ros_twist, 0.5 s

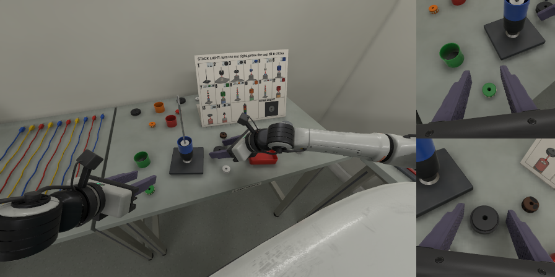R 489 -247 22, 64 30 -71, 42 -91 0, 72. L 442 34 82, 54 -46 -71, -64 -77 0, 50. Base. Head -25 46. Camera 143 -34 494, 63 -30 -72, -43 -90 0

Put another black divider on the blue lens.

right_twist: {linear: {x: 0.000, y: 0.000, z: 0.000}, angular: {x: 0.00, y: 0.00, z: 0.00}}
right_gripper: {position: 0.064}
left_twist: {linear: {x: 0.000, y: 0.000, z: 0.000}, angular: {x: 0.00, y: 0.00, z: 0.00}}
left_gripper: {position: 0.050}
cmd_vel: {linear: {x: 0.000, y: 0.000}, angular: {z: 0.000}}
head: {pan: 0.00, tilt: 0.00}
